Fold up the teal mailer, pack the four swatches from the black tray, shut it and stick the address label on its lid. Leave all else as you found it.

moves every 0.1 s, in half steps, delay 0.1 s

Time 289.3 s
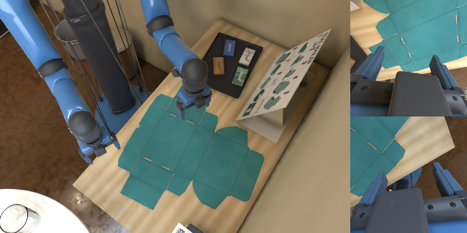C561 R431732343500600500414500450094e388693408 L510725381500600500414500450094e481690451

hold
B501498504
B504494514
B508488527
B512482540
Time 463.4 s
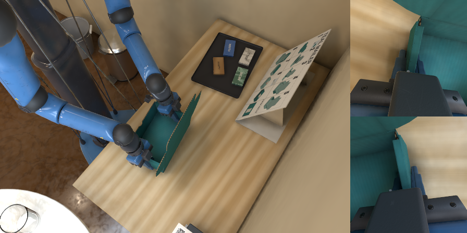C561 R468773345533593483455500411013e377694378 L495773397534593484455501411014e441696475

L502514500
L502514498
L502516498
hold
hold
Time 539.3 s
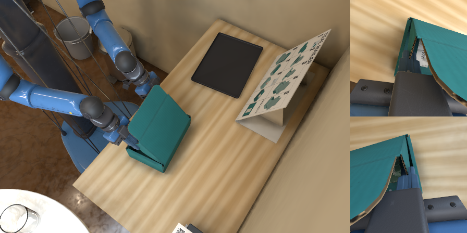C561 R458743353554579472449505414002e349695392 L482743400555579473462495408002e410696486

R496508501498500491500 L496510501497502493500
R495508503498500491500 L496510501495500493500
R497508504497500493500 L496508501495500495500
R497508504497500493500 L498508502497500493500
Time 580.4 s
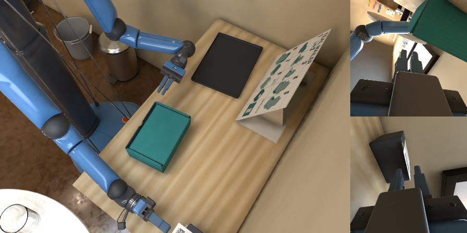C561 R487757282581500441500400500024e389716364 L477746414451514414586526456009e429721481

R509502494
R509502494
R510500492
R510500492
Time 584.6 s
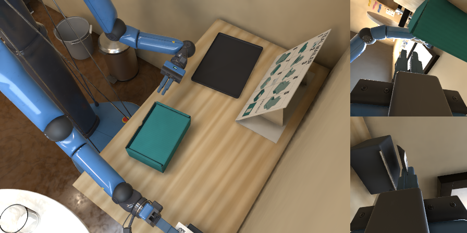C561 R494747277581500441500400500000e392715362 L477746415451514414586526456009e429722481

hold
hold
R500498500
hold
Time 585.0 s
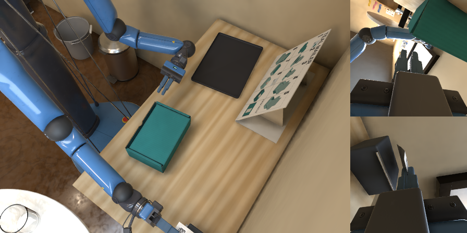C561 R494746277581500441500400500000e392715362 L477746414451514414586526456009e429722481

hold
R500490500e498490500 L500490502e500490500
R500474500e498474500 L500474500e500474500
R498458500e498464502 L500458500e498462500
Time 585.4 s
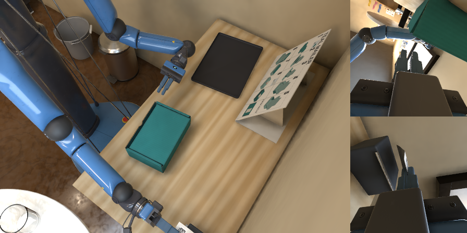C561 R494743277581500441500400500000e392713362 L477744415451514414586526456009e429719481

R498448502e495462505 L498448500e498460502
R498450502e495462503 L498452502e498460502
R500458500e500460500 L500460502e500460500
R500460500e500460500 L500460500e500460500
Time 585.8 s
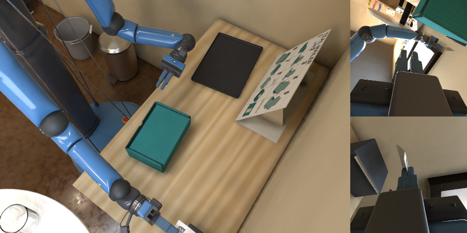C561 R494734277581500441500400500000e392704362 L477734415451514414586526456009e428710481

R500460500e500460500 L500458498e500460500
R500462500e500460500 L500462500e500460500
R500462500e500460500 L500462500e500460500
R500464500e502460498 L500466500e502460500
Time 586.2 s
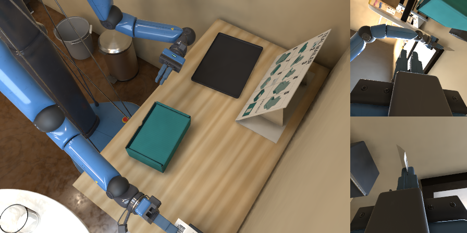C561 R494725277581500441500400500000e392695362 L477726415451514414586526456009e428702481

R500476500e505460497 L500476500e502462500
hold
R500498500
hold
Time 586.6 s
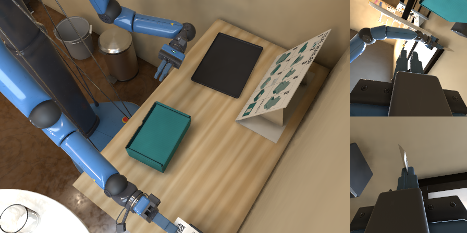C561 R494721277581500441500400500000e392690362 L477722415451514414586526456009e429697481

hold
hold
R495498515 L500500498501500496500
R488498528498498498500 L503500495504500493500
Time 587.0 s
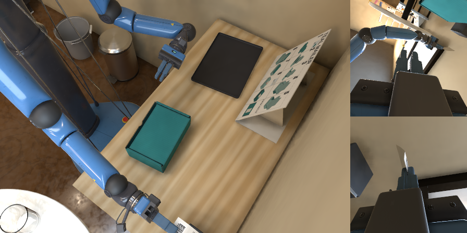C561 R494721277581499441499400500000e391691363 L477722414451514414586526456009e429697481

R485498536 L506500491506502491500
R484496538496498497500 L506502489508502489500
R483498543497498495500 L507504487509502487500
R482498547497498493500 L507506485509502487500
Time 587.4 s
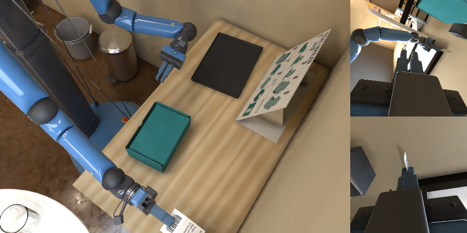C561 R491721286582497442498400502000e385694370 L478722412452522415587522456009e430697480

R481498551497496495500 L507506485509502487500
R479496555497496495500 L508506483509502486500
R478498557495498493500 L509504484509502484500
R480502559495498493500 L509504484509502484500
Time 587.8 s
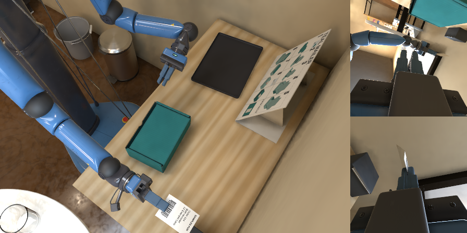C561 R486720297583493444494400504000e378697377 L480724409453533418588515456009e431696479

R479502561495496495500 L510506482512504482500
R479500565495496493500 L511506478512504482500
R478502567495496493500 L511506476512502482500
R480502569497496495500 L511508478512502482500
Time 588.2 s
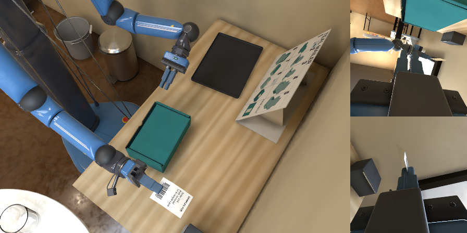C561 R481721311583487446489401507000e369699384 L482725404456546422589507454009e433696477

R483500572 L511506476514504482500
R485504574502496502500 L511506476514502482500
R487506575503496505500 L509506475517500485500
R487508575501496504500 L509508473519500488500
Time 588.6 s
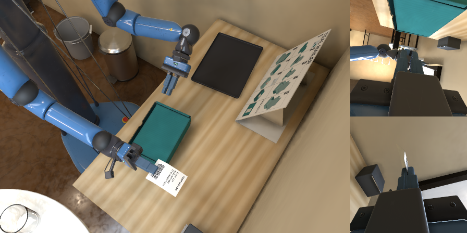C561 R478722327585487448489401507000e360699390 L485727399462559429588501453009e435695474

R489508575501496504500 L510508471521500488500
R489510573503496505500 L506508473520500490500
R490510571503496505500 L506506471518500489500
R490512571501496504500 L504508470518500489500
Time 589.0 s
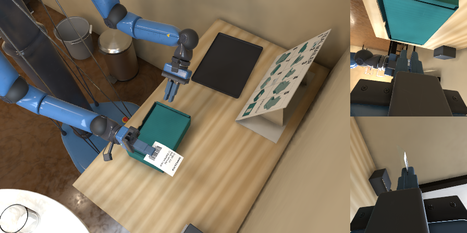C561 R475724344586491450493400504000e352698391 L486729393467572439588500453009e438693469

R490512567501496504500 L502508472518500489500
R490512561504496503500 L501508474518500489500
R489512553504498503500 L502506472516500491500
R490516549501498504500 L502504472516500491500
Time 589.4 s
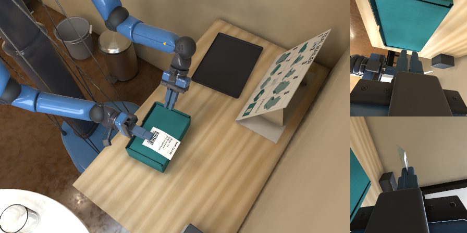C561 R472727358588495452495400502000e347697388 L487731386473582450588500453009e440691463

R489522543503498507500 L501504474516500491500
R489528536505498507500 L499506475514500493500
R489530533503498507500 L500504478512500492500
R490532529503500507500 L500504480512500492500
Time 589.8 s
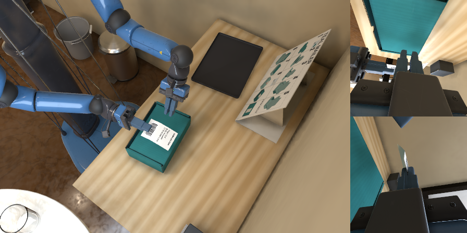C561 R470732367588500453500400500000e347697385 L487732380478589460588500453009e441689457

R491530525503500505500 L502504480511500494500
R494526521503500505500 L499504484509500496500
R496516511 L500502492
hold
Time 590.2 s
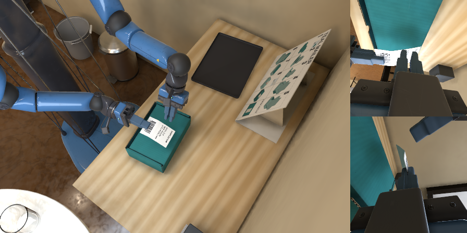C561 R468738372588505453504400498000e348697384 L487733376482593467588500453009e442687453

hold
L500498500
R500500500
R500506500 L499502496
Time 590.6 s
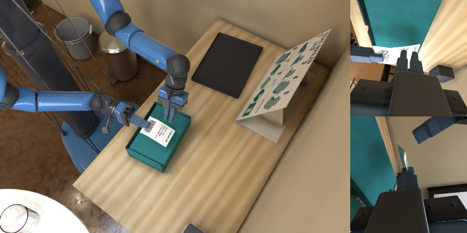C561 R468739372588505453504400498000e348697384 L488733376482593467588500453009e442687453

R500510500 L495508493
R498514500 L494510489
R498514500502500502500 L495510487
R500514500 L495510487
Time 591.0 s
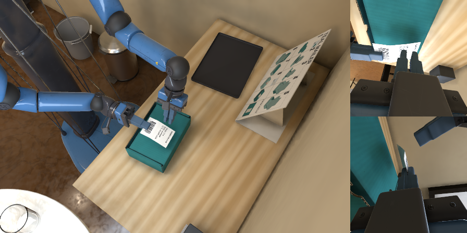C561 R468741372588505453505400498000e349697384 L487735374482593467588500453009e442687452

R500516500 L493514486
R500516500 L493516484
R500516502 L493516484
R500516502 L495518485
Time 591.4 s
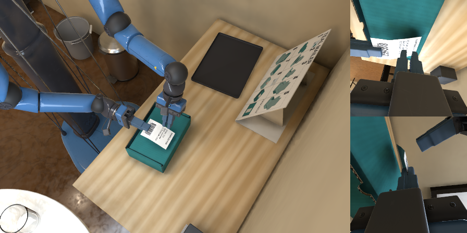C561 R468745372588506453505400497000e351698385 L485738371482593467588500453009e442686450

R498516502502502502500 L493520486
R498514502503502505500 L491520486
R497512504503500505500 L491520486
R497510504503500507500 L495520485
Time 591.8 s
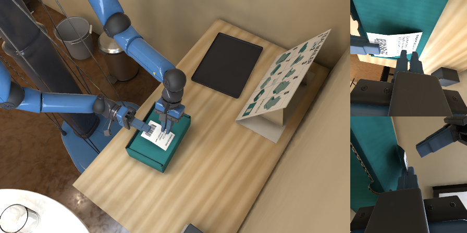C561 R467748372587509452507400496000e352698385 L483743368482593467588500453009e442685448

R498510502503500507500 L497522485
R498510502503500505500 L497522487
R497508504503500505500 L494522489
R497506504503500505500 L496520491
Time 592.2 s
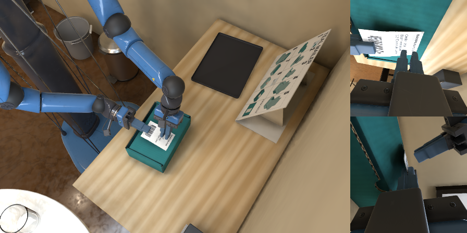C561 R467750373587513452512401493000e351698385 L483748365482593467588500453009e443684446

R496504501501500504500 L495518493
R496502499501500504500 L497516493
L499514496
R500502500 L498508498
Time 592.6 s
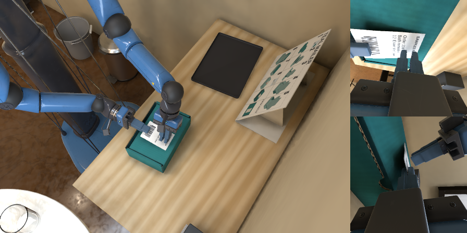C561 R466751373586517453515401492000e350698384 L482752363482593467588500453009e444682444

L498502500
hold
R500498502
hold
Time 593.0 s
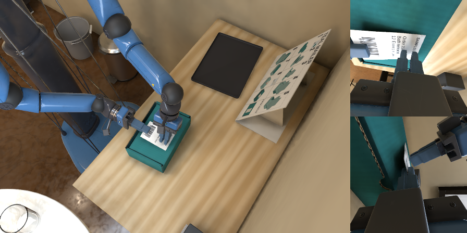C561 R466751373586517453515401492000e351698384 L482752363482593467588500453009e443682444

hold
L500502500
L500504500
hold
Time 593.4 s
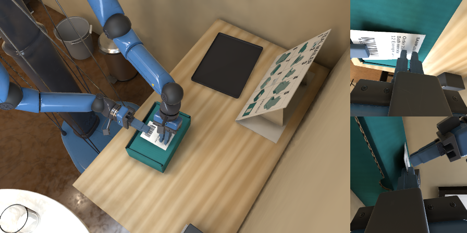C561 R466751373586517453515401492000e351698384 L482753363482593467588500453009e444682444

L500502500
L500504500
L500504500
hold
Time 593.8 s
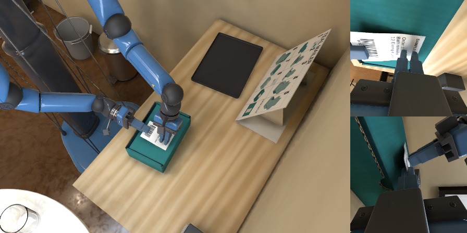C561 R466751373586517453515401492000e351698384 L482754363482593467588500453009e444682444

L500502498
L498504500
hold
L498502500
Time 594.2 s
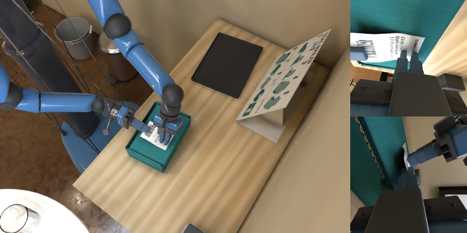C561 R466751373586517453515401492000e351698384 L481754363482593467588500453009e444682444

L500504500
hold
R500500500 L500500500
hold
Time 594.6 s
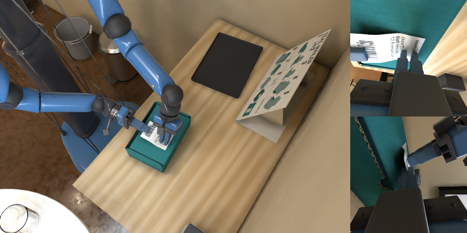C561 R466751373586517453515401492000e351698384 L481754362482593466588500453009e444682443

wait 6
L498502500
L498504500
hold
hold
hold
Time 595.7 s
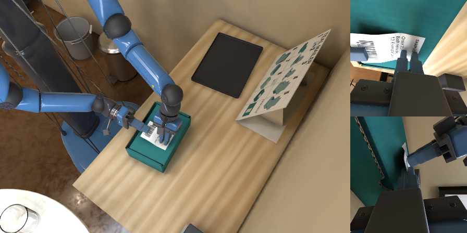C561 R466751373586517453515401492000e351698384 L481754362482593467588500453009e444682443

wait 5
R500500500500500500514
R500500500500500500509
hold
hold
hold
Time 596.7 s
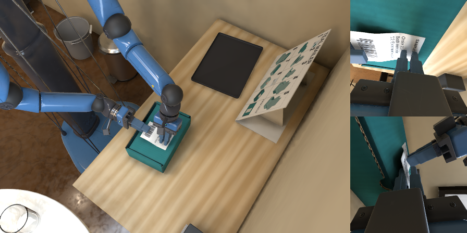C561 R466751373586517452515401492012e351698384 L481754362482593466588500453009e444682443

hold
R500498500
hold
R500496500
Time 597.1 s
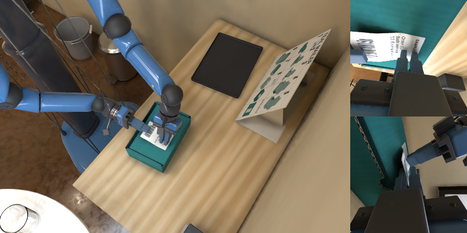C561 R466751373586517452515401492008e351698384 L481754362482593466588500453009e444682443

hold
R498498502
R493496503
R491496504
